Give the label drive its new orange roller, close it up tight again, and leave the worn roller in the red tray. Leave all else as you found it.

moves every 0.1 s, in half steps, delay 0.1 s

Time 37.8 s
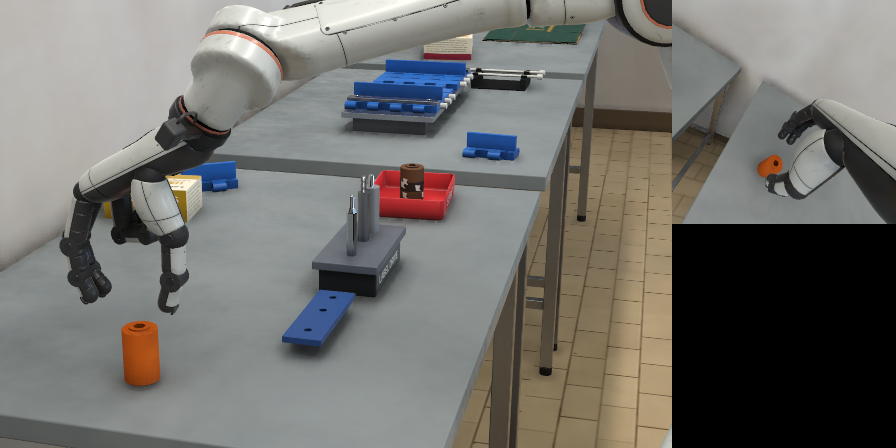C518 R445608533500600500409500541072t522520677i534613679m509613678r486557594l470555585e579527530

R507516510t500508499i500496499m500496499r500500499l501501499
R510532512t500503500i500497500m500497500r499500500l501500500
R509546511t500504500i500496500m500495500
R506550508t500508499i500495499m500496499r500500499l500500499
R504542504t500501500i500498500m500498500r501500500l500501500
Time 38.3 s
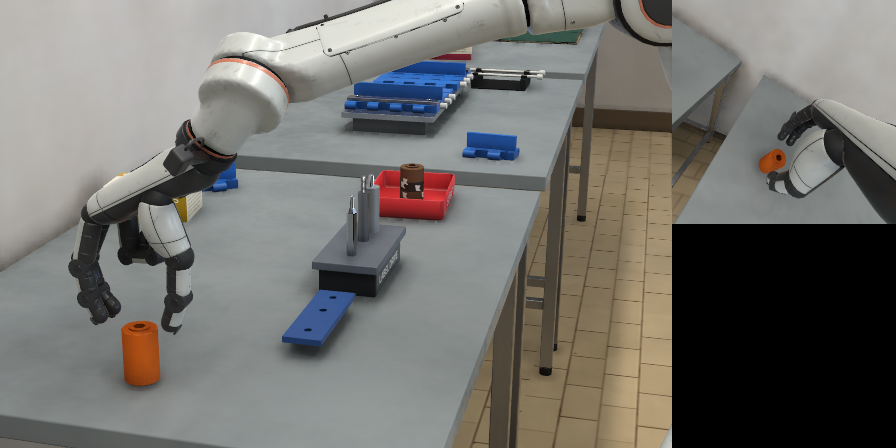C518 R446617536500600500409500541063t522525677i534608678m509609678r485557594l470555585e579527531

R504526501t500504500i500494500m500494500l500500501
R503512500t500507501i500490501m500490501r500500501l500500501
Rt500511500i500488500m500489500
Rt500511500i500487500m500488500
Rt500511500i500493500m500489500
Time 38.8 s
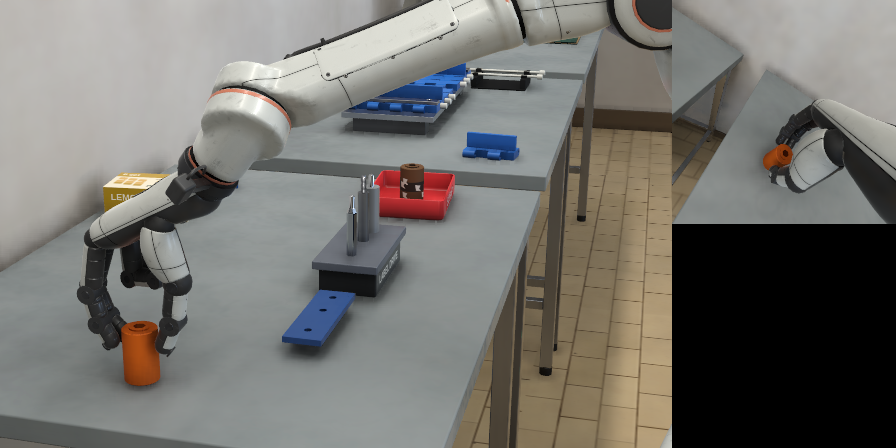C518 R446622536500600500409500541038t522536677i534595678m509597678r486557594l469556585e578528531

Rt499500500i500494500m500499500
Rt500508497i499495498m500497498r500501498l501500498
R503486503t501519494i499491497m500492496r500500496l501500496
R504462504500502500500t503524493i498490496m500490496r500500496l501501496
R516436518500504500500t502520495i499491497m500491497r500500496l501501496
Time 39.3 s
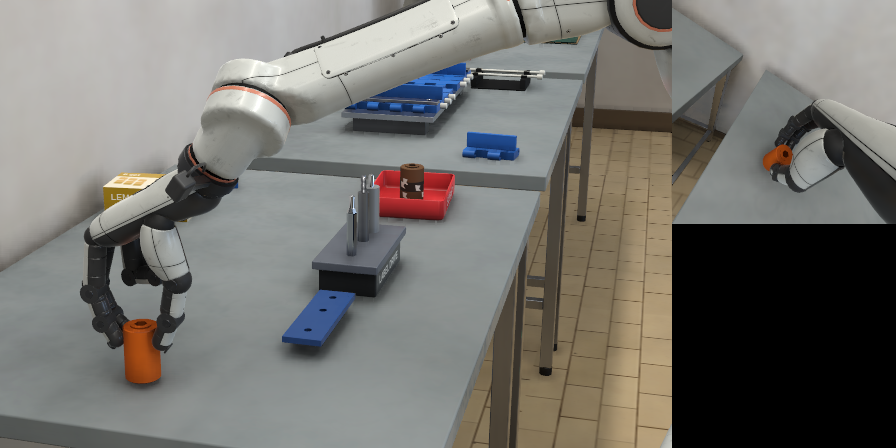C518 R446620536500600500409500541031t521539676i534591678m509593678r486557591l470556582e578528531

R535424539500506500500t502521494i498490497m499490496r500500496l501501496
R551428557500508500500t502524493i498488496m499489495r500500496
R560434568500508500500t503525492m499488495r500501496l500501497
R564444572499510499500r500501496l500501497
R566448576499510499500r499501496l500501497
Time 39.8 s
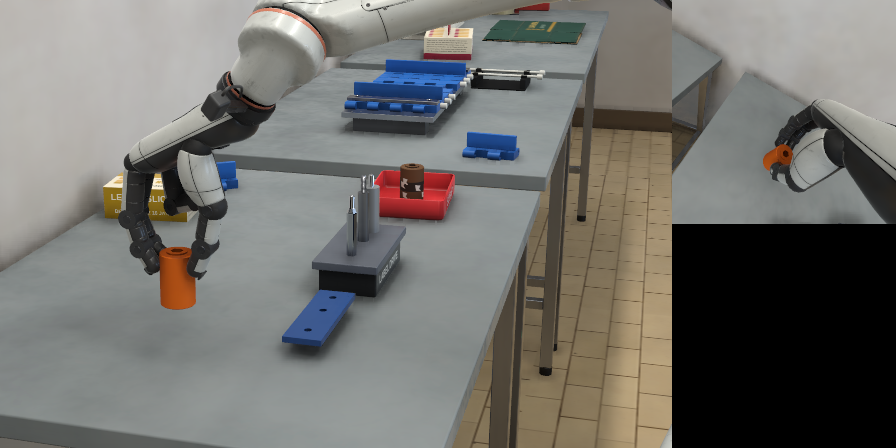C518 R457603549499600499412499547030t522540676i534591678m508593677r486557585l470557577e590521534

R567452577501508499500t502524493r499501496l500501497
R569456579501508499500
R570460577500510497500r500502498l500501498
R571462579499510499500
R572464582500510500500
